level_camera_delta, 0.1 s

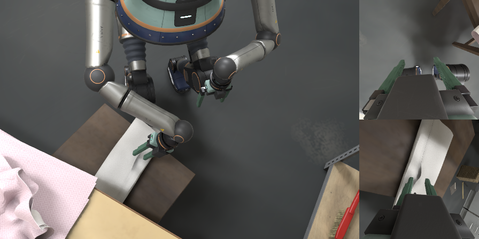R -4 1126 357, -52 85 -6, -85 -50 18, 32. L 239 1094 560, 0 100 0, -96 0 -28, 80. Camera 1629, 10 91 40, 99 -11 0

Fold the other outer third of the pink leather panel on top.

R505476503499500497540 L500500500
